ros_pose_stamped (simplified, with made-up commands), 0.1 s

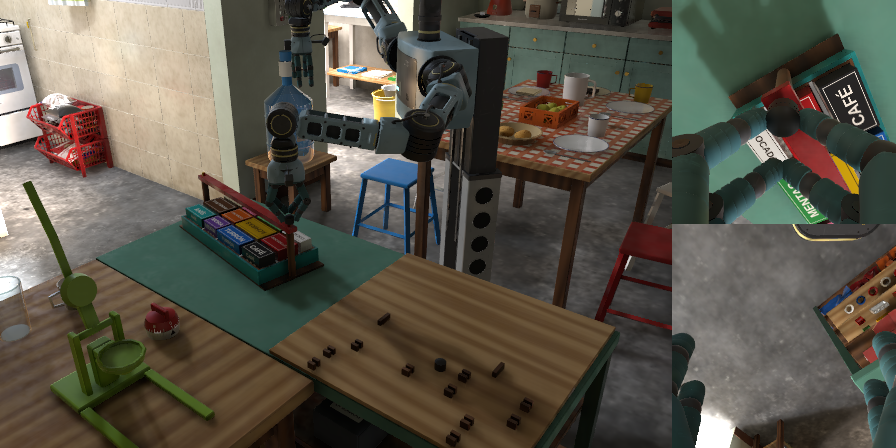R 385 -260 305, 0 0 -100, 0 100 0, 112, tips 19 -66 131, 19 66 131, -19 66 131, -19 -66 131. L 519 432 162, 0 1 -100, 100 -3 0, 16, tips 19 15 131, 19 -17 131, -19 -7 128, -19 5 128. Base. Camera 634 1721 779, -15 -88 -45, -98 18 -2
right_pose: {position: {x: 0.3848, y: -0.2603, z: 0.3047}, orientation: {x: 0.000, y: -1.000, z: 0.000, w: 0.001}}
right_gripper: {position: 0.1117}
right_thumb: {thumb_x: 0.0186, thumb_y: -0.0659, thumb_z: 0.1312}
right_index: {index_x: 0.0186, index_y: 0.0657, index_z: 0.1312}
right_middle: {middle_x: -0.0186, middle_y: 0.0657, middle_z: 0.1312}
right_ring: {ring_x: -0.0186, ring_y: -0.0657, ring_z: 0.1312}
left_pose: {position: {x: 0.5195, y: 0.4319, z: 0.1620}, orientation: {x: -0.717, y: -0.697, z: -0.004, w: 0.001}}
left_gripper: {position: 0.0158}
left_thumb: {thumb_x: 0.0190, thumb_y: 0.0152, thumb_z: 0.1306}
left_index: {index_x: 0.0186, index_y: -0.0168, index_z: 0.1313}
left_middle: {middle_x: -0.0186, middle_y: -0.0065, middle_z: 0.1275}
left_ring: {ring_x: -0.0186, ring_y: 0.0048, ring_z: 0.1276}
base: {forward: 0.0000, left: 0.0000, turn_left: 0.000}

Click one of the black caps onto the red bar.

right_pose: {position: {x: 0.3848, y: -0.2602, z: 0.3047}, orientation: {x: 0.000, y: -1.000, z: 0.000, w: 0.001}}
left_pose: {position: {x: 0.5201, y: 0.4321, z: 0.1576}, orientation: {x: -0.717, y: -0.697, z: -0.004, w: 0.001}}
left_gripper: {position: 0.0005}
left_thumb: {thumb_x: 0.0190, thumb_y: 0.0022, thumb_z: 0.1256}
left_index: {index_x: 0.0186, index_y: 0.0058, index_z: 0.1212}
left_middle: {middle_x: -0.0186, middle_y: 0.0039, middle_z: 0.1224}
left_ring: {ring_x: -0.0186, ring_y: -0.0054, ring_z: 0.1224}
base: {forward: -0.0001, left: 0.0000, turn_left: 0.000}
